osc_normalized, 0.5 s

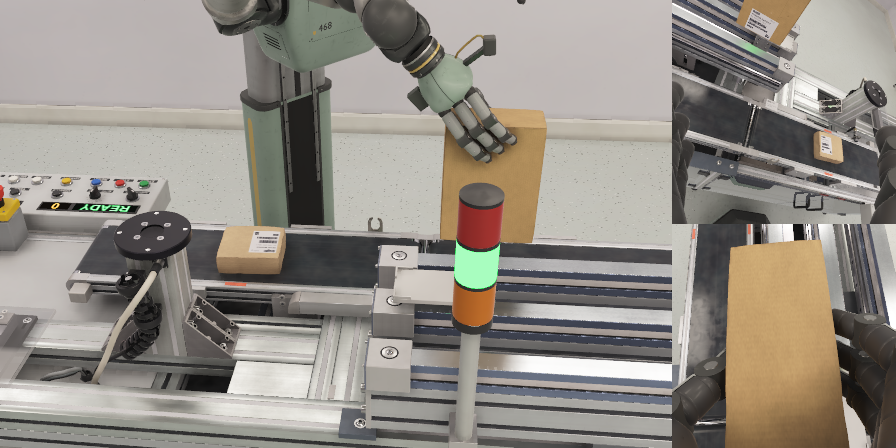R 785 -230 346, 48 48 -74, 71 -70 0, 54, tips 0 -36 144, 23 35 147, 0 35 146, -23 35 147. L 461 106 444, 49 -72 -49, -58 -69 43, 126, tips 0 76 145, 23 -74 147, 0 -74 147, -23 -74 147. Camera 1530 -1092 931, -67 50 -55, 62 79 -3

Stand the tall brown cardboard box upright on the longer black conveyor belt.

[-0.096, 0.720, -0.065, 0.000, 0.000, 0.000, 0.38, 0.000, 0.000, 0.000, 0.000, 0.000, 0.000, 0.000, 0.000, 0.000, 0.000, 0.000, 0.000, 0.001, 0.002, 0.000, 0.000, 0.000, 0.000, -1.00, 0.000, 0.000, 0.000, 0.000, 0.000, 0.000, 0.000, 0.000, 0.000, 0.000, 0.000, 0.000]
